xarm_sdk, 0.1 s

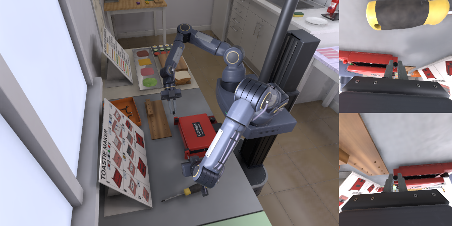R 473 -7 884, 0 71 -70, -100 0 0, 12. L 470 335 880, 0 -71 -71, 100 1 0, 12. Base. Camera 662 840 1691, -14 -71 -69, -98 20 -1
right.set_servo_cartesian([473.1, -6.6, 883.5, 180.0, 45.2, -89.9])
right.set_gripper_position(95)
left.set_servo_cartesian([470.2, 335.4, 880.2, -179.8, 45.2, 90.5])
left.set_gripper_position(95)
base.move(0.0, 0.0, 0.0)

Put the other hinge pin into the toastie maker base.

right.set_servo_cartesian([473.7, -5.2, 879.2, 180.0, 45.1, -89.8])
right.set_gripper_position(3)
left.set_servo_cartesian([470.2, 335.6, 880.2, -179.8, 45.2, 90.5])
left.set_gripper_position(0)
base.move(-0.1, -0.1, 0.0)
